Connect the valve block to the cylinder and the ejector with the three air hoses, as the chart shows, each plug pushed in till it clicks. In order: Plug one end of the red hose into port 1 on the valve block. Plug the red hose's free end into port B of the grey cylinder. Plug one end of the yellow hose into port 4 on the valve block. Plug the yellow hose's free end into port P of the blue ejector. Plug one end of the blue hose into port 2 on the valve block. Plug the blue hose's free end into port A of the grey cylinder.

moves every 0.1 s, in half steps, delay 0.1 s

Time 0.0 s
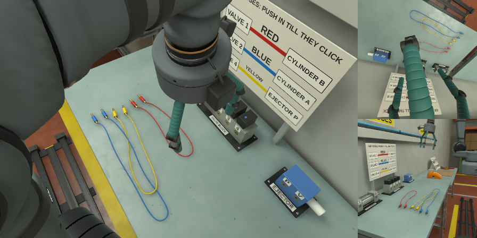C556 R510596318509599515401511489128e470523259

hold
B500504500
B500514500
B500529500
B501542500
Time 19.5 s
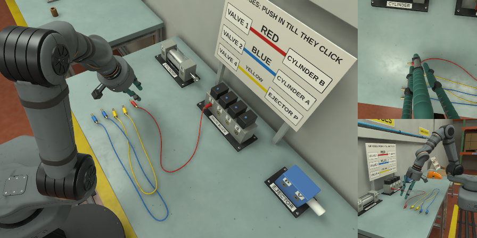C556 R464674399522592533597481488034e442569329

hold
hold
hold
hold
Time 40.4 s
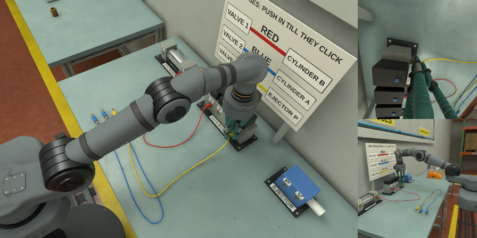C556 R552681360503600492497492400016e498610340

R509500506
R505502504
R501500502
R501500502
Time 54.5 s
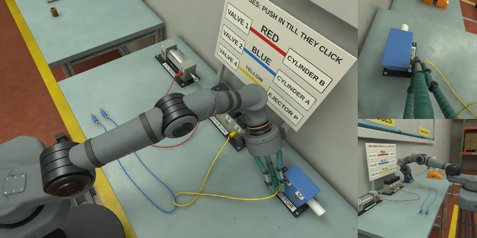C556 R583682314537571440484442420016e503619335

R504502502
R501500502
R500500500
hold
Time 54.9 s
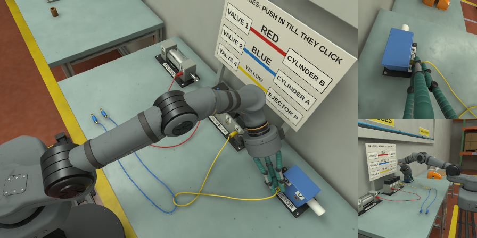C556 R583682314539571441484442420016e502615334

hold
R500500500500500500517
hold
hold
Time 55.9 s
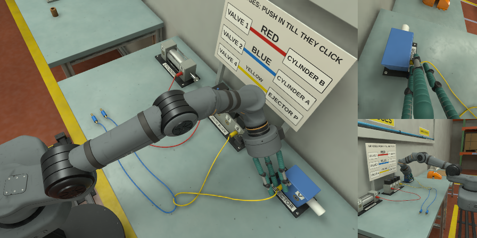C556 R583682314540571441484442420034e502614334

R480482506504498502500
R470472502509492503500
R458468492516486506500
R445468487524480510500
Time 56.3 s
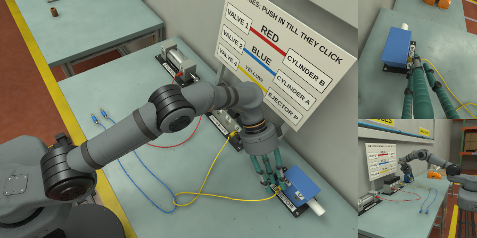C556 R579679315540573445487444418034e499606332

R431472492529474514500
R413478511526468516500
R399486533519466521500
R390490549515466521500
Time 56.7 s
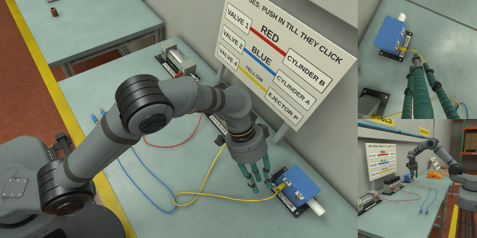C556 R565673314543584467508460409034e485584317

R388492556512468521500
R388496560508468519500e438466480
R391498563508468519500
R391500563508468519500
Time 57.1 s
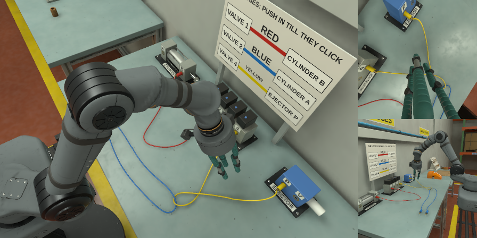C556 R541671325538591484535470411034e470573311

R393500564509468516500
R393498567507468514500
R393496567507468514500
R393496567507468514500
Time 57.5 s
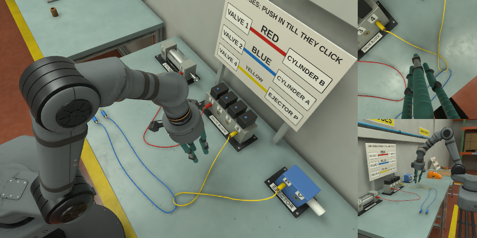C556 R518670338531595497558479421034e457568308

R390498566508468512500
R388500567507466510500
R390500569507466510500
R391502571508466509500
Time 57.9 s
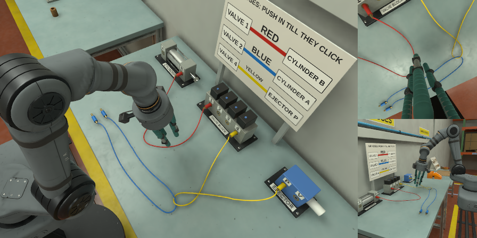C556 R495670352524597508576487437034e448565307

R391502571507468507500
R388502570506468505500
R388506570507468503500
R388510567506468501500
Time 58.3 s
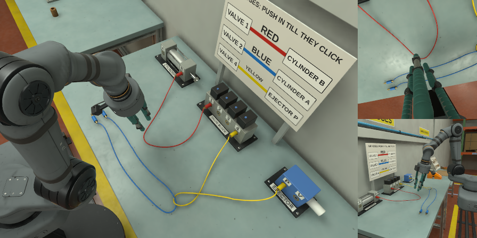C556 R471670367517597518589492456034e442565308

R390512566504468502500
R393514564503468501500
R401514561502472499500
R420512550501478497500
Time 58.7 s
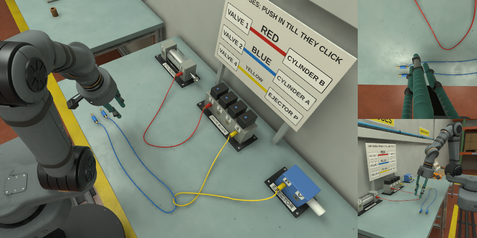C556 R445673382513596524598492480034e437565320

R448508534501486497500
R475504517500492500500
hold
R500500500
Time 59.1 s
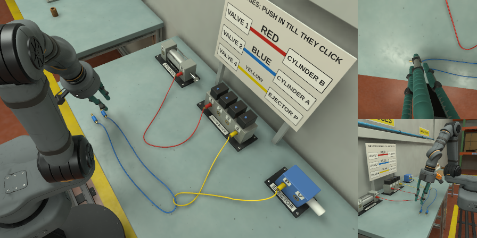C556 R436674388513596525599490489034e434565325

hold
hold
hold
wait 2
R501508497495502503500
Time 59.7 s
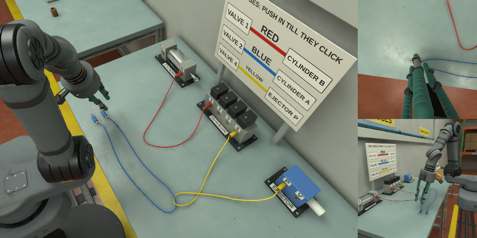C556 R436674388512596525599491489034e434565325

R498516494486506507500
R495532489471510515500
R490546485465514519500
R490552490473510517500
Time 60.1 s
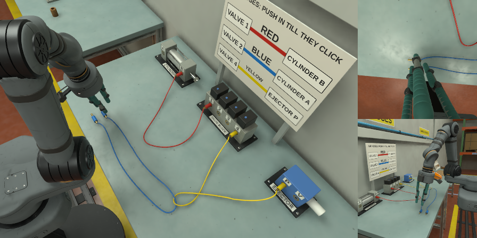C556 R436678386507599514599495486034e434566332

R497550495486504507500
R501540497
R500528500500502500500
R500514500
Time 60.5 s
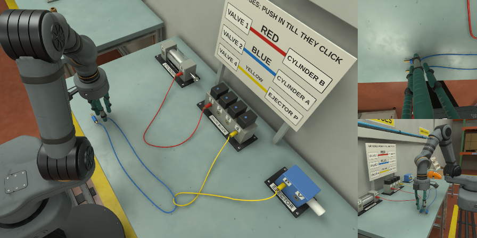C556 R434689385500600499598500481034e435571345

R500504500500500500475
R500500500
hold
hold
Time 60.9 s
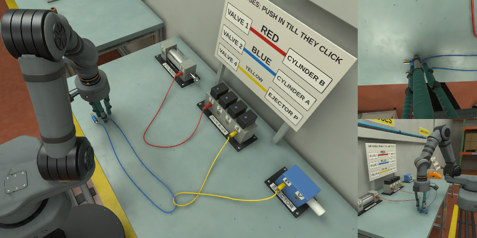C556 R434690385500600499598500480026e435572347

hold
hold
hold
hold
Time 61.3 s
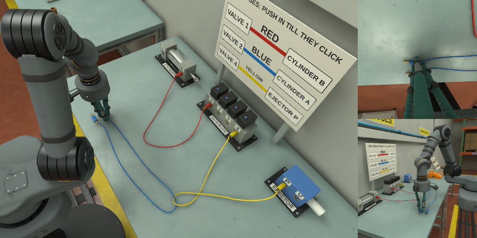C556 R434690385500600499598500481017e435572347

hold
hold
R500492500
R501482502
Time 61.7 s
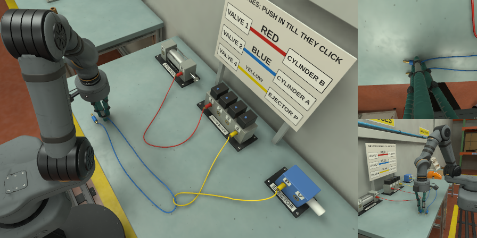C556 R435690385500600499598500481017e435572347

R501472502
R501466502
R501468502500500500500
R500478500
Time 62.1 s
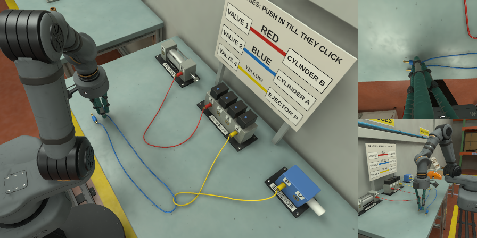C556 R435685385500600500598500481017e435570343

R500490500
hold
hold
R513494498507506495500
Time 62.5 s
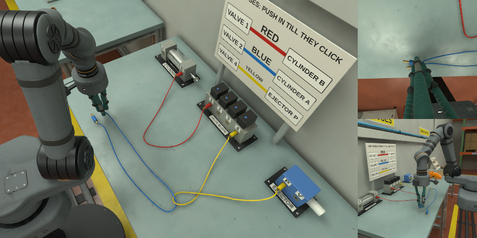C556 R435682385500600500598500481017e435569341

R532486493513514491500
R554478487521526488500
R576472484526534485500
R592468482529540485500
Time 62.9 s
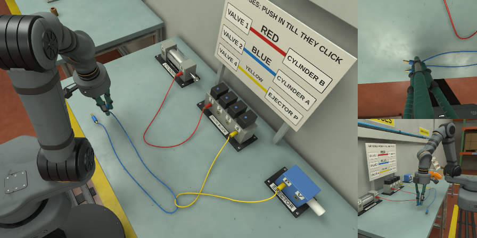C556 R443678384508599511594497467016e437566329

R601468481530546487500
R606474481525548490500e520496440
R608482481521548495500
R616490481519550499500
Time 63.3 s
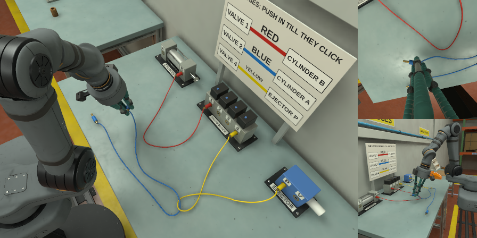C556 R462673380520595525580498440016e440565317

R618498481514550503500
R620504480507550507500
R620508480504548512500
R614512482500546517500
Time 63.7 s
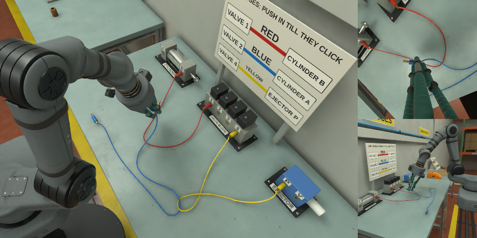C556 R487672376527593525553508416016e447566316

R603516484495542521500
R594518489490536524500
R582520492485530525500
R574520498484528523500
